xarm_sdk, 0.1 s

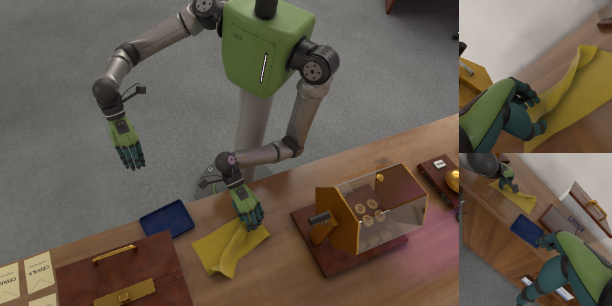R 569 -130 170, 1 0 -100, 39 92 0, 96, tips 15 -12 123, 21 106 124, 4 106 125, -13 107 122, -28 104 102. L 493 287 27, 15 38 -91, -37 -83 -41, 35, tips 15 -22 124, 21 -72 125, 4 -72 125, -13 -72 122, -27 -74 109. Camera 928 447 1094, -49 -29 -82, -59 81 6
right.set_servo_cartesian([569.4, -130.3, 169.7, 179.9, 0.4, 156.8])
right.set_gripper_position(850)
right.move_thumb(15.0, -12.0, 123.1)
right.move_index(21.1, 105.6, 124.2)
right.move_middle(4.0, 106.3, 125.3)
right.move_ring(-12.5, 106.7, 121.6)
right.move_little(-28.1, 104.4, 102.2)
left.set_servo_cartesian([493.4, 287.1, 26.6, -155.9, 1.1, -23.4])
left.set_gripper_position(313)
left.move_thumb(15.2, -21.6, 124.1)
left.move_index(20.9, -72.0, 125.4)
left.move_middle(4.3, -72.0, 125.2)
left.move_ring(-12.5, -72.2, 121.7)
left.move_little(-27.5, -74.1, 109.2)

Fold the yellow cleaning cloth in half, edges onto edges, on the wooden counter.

right.set_servo_cartesian([569.5, -130.4, 169.7, 179.9, 0.4, 156.8])
left.set_servo_cartesian([491.8, 283.3, 27.1, -163.2, 1.2, -24.3])
left.set_gripper_position(301)
left.move_thumb(15.1, -21.8, 124.1)
left.move_index(20.8, -71.9, 125.0)
left.move_middle(4.3, -71.8, 125.2)
left.move_ring(-12.5, -72.3, 121.7)
left.move_little(-27.2, -74.2, 108.8)
